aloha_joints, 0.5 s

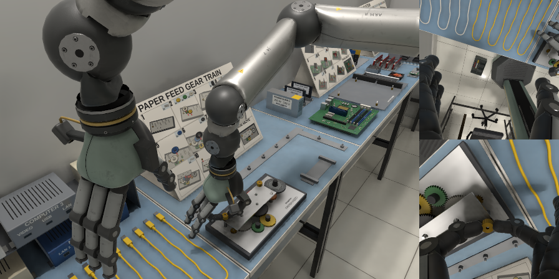R joints 95 -4 -111 83 -70 8 131, 482 81 854, 0 0 -100, 68 73 0, 11, tips 0 -17 129, 23 88 140, 0 12 130, -23 87 140. L joints -18 145 19 113 -56 43 -125, 474 342 1120, 0 0 -100, 0 -100 0, 126, tips 0 76 145, 23 -74 147, 0 -74 147, -23 -74 147. Torso joints 722. Base. Camera 233 533 1426, 44 -71 -55, -87 -49 -5
[-0.308, 2.536, 0.324, 1.967, -0.979, 0.744, -2.184, 1.00, 0.000, 0.076, 0.145, 0.023, -0.074, 0.147, 0.000, -0.074, 0.147, -0.023, -0.074, 0.147, 1.663, -0.069, -1.929, 1.453, -1.217, 0.133, 2.280, 0.09, 0.000, -0.017, 0.129, 0.023, 0.088, 0.140, 0.000, 0.012, 0.130, -0.023, 0.087, 0.140, 0.722, 0.000, 0.000, 0.000]

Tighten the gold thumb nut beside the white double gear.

[-0.313, 2.534, 0.322, 1.972, -0.973, 0.737, -2.179, 1.00, 0.000, 0.076, 0.145, 0.023, -0.074, 0.147, 0.000, -0.074, 0.147, -0.023, -0.074, 0.147, 1.617, -0.057, -1.877, 1.436, -1.268, 0.088, 2.595, 0.00, 0.000, -0.015, 0.128, 0.023, 0.088, 0.140, 0.000, 0.008, 0.129, -0.023, 0.087, 0.140, 0.725, 0.000, 0.000, 0.000]
